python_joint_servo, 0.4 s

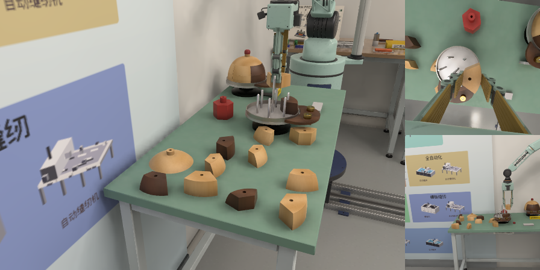R joints 22 29 104 0 47 86, 707 -275 187, 0 0 -100, -95 31 0, 52. Torso joints 41. Base. Camera 1923 -397 512, -90 -12 -43, -12 99 -2
arm.servo_j([0.387, 0.511, 1.813, 0.004, 0.817, 1.493])
arm.gripper.move(0.052)
torso.move(0.041)
base.move(0.000, 0.000, 0.000)

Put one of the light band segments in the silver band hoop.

arm.servo_j([0.384, 0.518, 1.818, 0.004, 0.805, 1.488])
arm.gripper.move(0.043)
